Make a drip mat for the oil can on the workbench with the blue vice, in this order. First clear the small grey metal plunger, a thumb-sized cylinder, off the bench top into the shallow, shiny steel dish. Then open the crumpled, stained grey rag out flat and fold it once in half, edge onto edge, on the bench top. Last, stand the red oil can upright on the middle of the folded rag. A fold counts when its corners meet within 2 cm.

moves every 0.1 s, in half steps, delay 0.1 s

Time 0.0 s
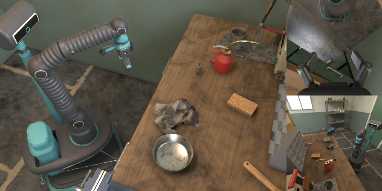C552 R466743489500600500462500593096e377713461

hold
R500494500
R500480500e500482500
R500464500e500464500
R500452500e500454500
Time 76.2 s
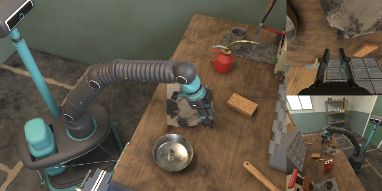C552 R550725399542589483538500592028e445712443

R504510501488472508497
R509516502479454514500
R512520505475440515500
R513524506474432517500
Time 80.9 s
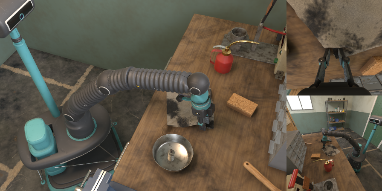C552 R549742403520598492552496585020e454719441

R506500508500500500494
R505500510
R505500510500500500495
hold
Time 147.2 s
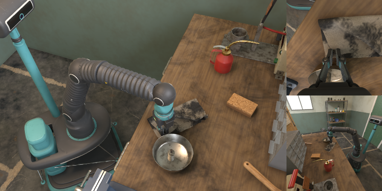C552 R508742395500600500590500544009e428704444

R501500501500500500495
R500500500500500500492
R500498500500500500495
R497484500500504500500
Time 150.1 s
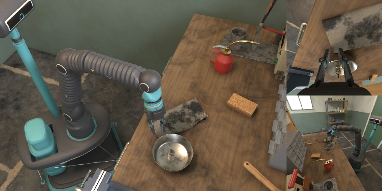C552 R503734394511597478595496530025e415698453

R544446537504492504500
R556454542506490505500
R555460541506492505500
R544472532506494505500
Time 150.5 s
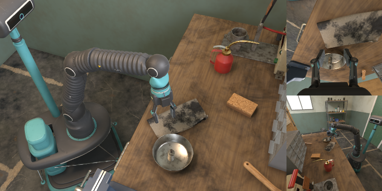C552 R510722401509598481594498534061e424701451

R531482522503494503500
R516492509
hold
R500500500
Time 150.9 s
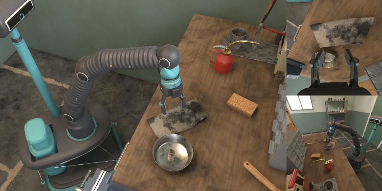C552 R517718406508598484593499538061e434705448

hold
hold
R505498512499484499536
R510498528494464495500
R517496544488444492500
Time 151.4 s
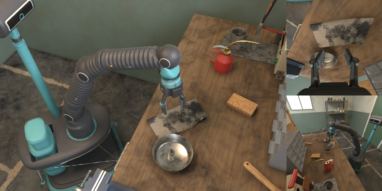C552 R518718407509598484591499541061e434705449

R520494556483430492500
R523492564475420491500
R523492567473416492500
R523494567470416492500
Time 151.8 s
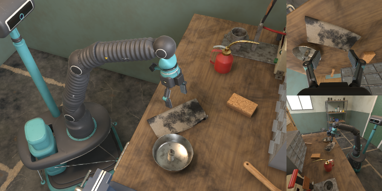C552 R522717418523595479562503579090e425701456

R525496565466418493500
R523494567460420494500
R526496567457422494500
R526500567453424495500
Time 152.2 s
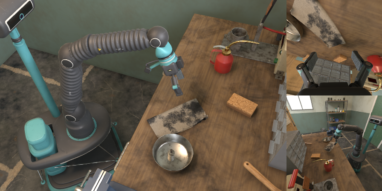C552 R527716432540588475507524597096e414698462

R528502565450426496500
R529502566446428497500
R530504565445432499500
R530508565442434499500
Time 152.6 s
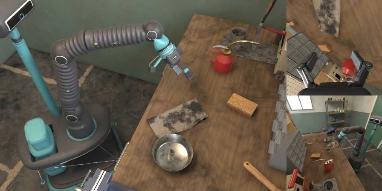C552 R533716446557577471460556572096e407696465

R532508563439436499500
R532508563433440499500
R533512565431444499500
R533514565429446501500
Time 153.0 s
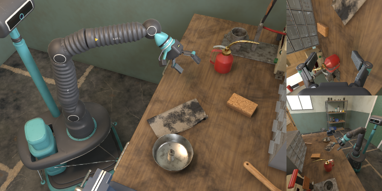C552 R540718459571564469438577516096e404696467

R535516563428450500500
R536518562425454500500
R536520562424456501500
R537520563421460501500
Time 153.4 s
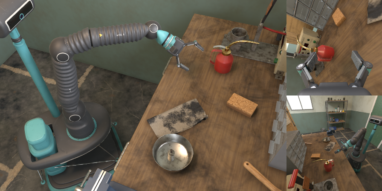C552 R547721473582547467443567453096e406696469

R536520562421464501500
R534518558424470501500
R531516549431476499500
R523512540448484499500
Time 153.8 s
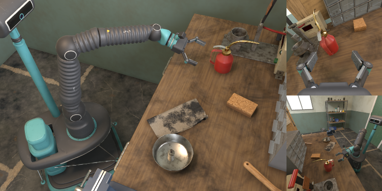C552 R555725485590530468460526412096e412697473

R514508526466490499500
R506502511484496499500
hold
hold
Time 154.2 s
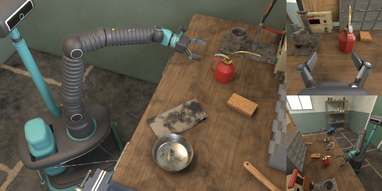C552 R558727491592521468468500405096e416698475

hold
hold
R499504480500502500500
R498510458500504500500
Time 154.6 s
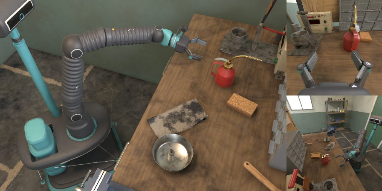C552 R558727491592521468467500405096e416698475

R499514435500506500500
R503516425500508500500
R517518427500508500500
R535518437500506500500
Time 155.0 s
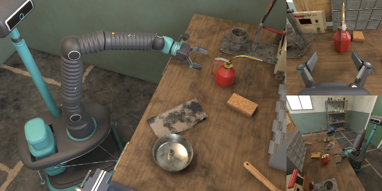C552 R559730477591521464463500407096e415698473

R553516453
R560514466
R557512476
R547508481
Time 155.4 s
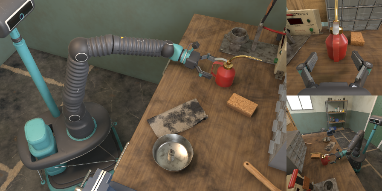C552 R570734468590521462461500408096e423700472

R542504484
R540506482
R536506484
R530502487
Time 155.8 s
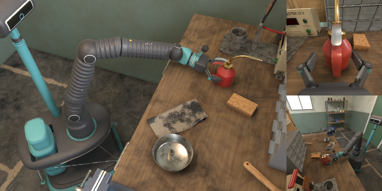C552 R579735464590521462461500408096e432703472

R518500492
hold
hold
R499500501500500500460
R500500500500500500460
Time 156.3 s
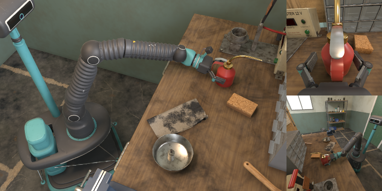C552 R582735463590521462461500408096e436705472

R500500500500500500460
hold
R500500500500500500460
R501500501500500500460
R500500500500500500490
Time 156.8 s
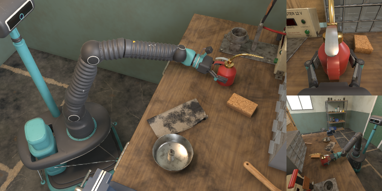C552 R582735463590521462461500408076e436705472

R500500500500500500490
R500500500500500500490
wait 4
R493480505
R485458505
R475436504
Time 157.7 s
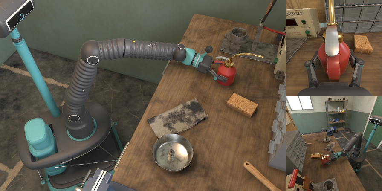C552 R581733463590521462461500408076e435705472

R469434499500502500500
R455442481500506500500
R443456459500508500500
R433476437500510500500
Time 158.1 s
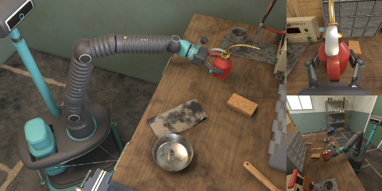C552 R573721461589521460459500409076e428702471

R428492425500514500500
R425500419500516500500
R425500416500514500500
R425500416500514500500
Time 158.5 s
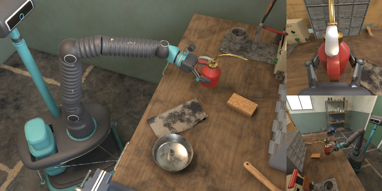C552 R558719446585521452451500413076e414698467

R425500416500516500500
R423500418500516500500
R423500418500516500500
R428504422500514500500
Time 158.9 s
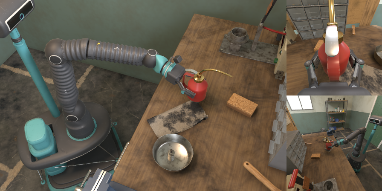C552 R542720428580521444442500418076e401696465

R434510427500512500500
R445520442500508500500
R457528456500506500500
R469530469
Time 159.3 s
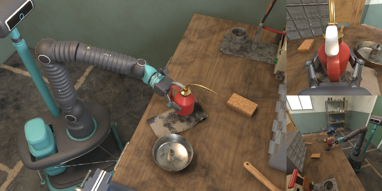C552 R529723414576520438437500422076e391695466

R476526479
R487514491
R496504496
hold
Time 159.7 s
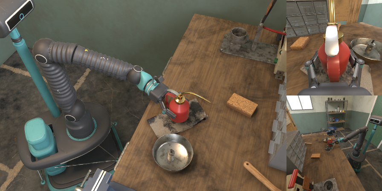C552 R525727411575520437436500423076e389695467

R500500500
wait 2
R497512503
R496524504
R497526503
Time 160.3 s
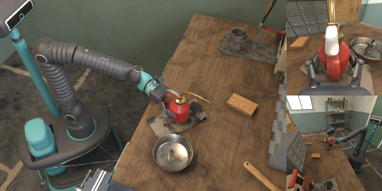C552 R525728411575521437436500423076e389695467

R499522501
R497518500
R499516499500500500520
hold
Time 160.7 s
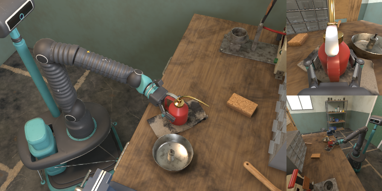C552 R524734411575520437436500423076e389695466

R500504500
hold
hold
hold
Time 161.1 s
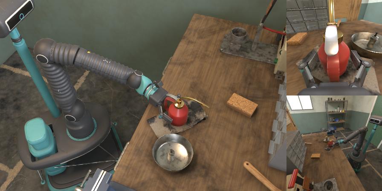C552 R524735411575520437436500423096e390695466

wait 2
R485498514
R467494527
R452488538
R450488541
